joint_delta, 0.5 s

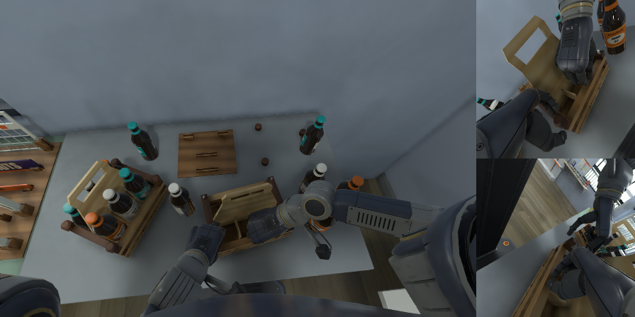R joints 77 53 -138 111 66 -43 -64, 229 -85 87, 10 3 -99, -26 97 0, 0, tips 17 38 124, 16 57 125, 6 44 74, -9 40 67, -21 39 59. L joints -12 -47 -28 122 -34 -44 23, 206 45 114, 1 0 -100, -94 34 -1, 40, tips 15 -19 124, 24 -74 125, 6 -74 125, -10 -40 66, -21 -39 60. Torso joints 749. Base. Head -6 60. Camera 96 -7 774, 50 -5 -87, -10 -99 0

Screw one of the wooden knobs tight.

R499498495487499502494501t498497501i500498500m500500500l500500500 L501503504489501508503491t500495500i500504500m500505500r500500500l501500500 B500500500 E500500
